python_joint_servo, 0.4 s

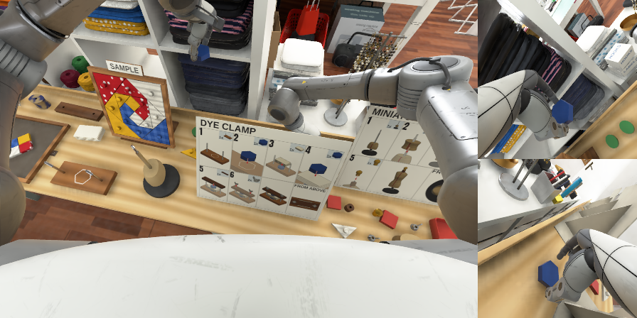R joints 66 37 -94 75 -111 96 -39, 528 -245 881, -26 -1 -97, 3 -100 0, 42, tips 12 11 134, 16 91 136, 7 47 80, -11 43 72. L joints 68 44 -44 105 -132 94 -144, 641 101 1216, 9 24 -97, -94 34 0, 28, tips 13 -19 134, 16 -78 135, 7 -48 67, -11 -47 60. Torso joints 891. Base. Head 0 62. Camera 122 -1 1570, 47 0 -89, 0 -100 0
right.servo_j([1.150, 0.644, -1.643, 1.311, -1.933, 1.682, -0.676])
right.gripper.move(0.042)
right.move_thumb(0.012, 0.011, 0.134)
right.move_index(0.016, 0.091, 0.136)
right.move_middle(0.007, 0.047, 0.080)
right.move_ring(-0.011, 0.043, 0.072)
left.servo_j([1.195, 0.765, -0.771, 1.829, -2.307, 1.644, -2.518])
left.gripper.move(0.028)
left.move_thumb(0.013, -0.019, 0.134)
left.move_index(0.016, -0.078, 0.135)
left.move_middle(0.007, -0.048, 0.067)
left.move_ring(-0.011, -0.047, 0.060)
torso.move(0.891)
base.move(0.000, 0.000, 0.000)
head.move(-0.001, 1.082)

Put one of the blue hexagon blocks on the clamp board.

right.servo_j([1.133, 0.627, -1.650, 1.281, -1.948, 1.660, -0.681])
right.gripper.move(0.041)
right.move_thumb(0.013, 0.012, 0.134)
right.move_middle(0.007, 0.047, 0.081)
right.move_ring(-0.011, 0.044, 0.072)
left.gripper.move(0.013)
left.move_thumb(0.013, -0.030, 0.132)
left.move_index(0.017, -0.067, 0.134)
left.move_middle(0.007, -0.048, 0.068)
left.move_ring(-0.011, -0.046, 0.060)
head.move(-0.001, 1.080)
